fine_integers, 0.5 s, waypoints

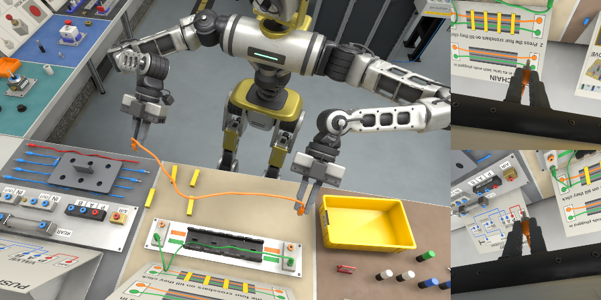R 498 -231 272, 71 0 -71, 0 100 0, 12. L 501 230 271, 77 0 -64, 0 100 0, 12. Base. Camera 826 156 877, -54 -21 -81, -39 92 2
49843,-23100,27161,32,23542,-53,1238,50122,22972,27135,56,22657,26,1238,0,0,0

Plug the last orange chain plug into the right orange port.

49846,-23130,27158,44,23540,-43,32,50119,22967,27145,60,22648,30,0,0,0,140
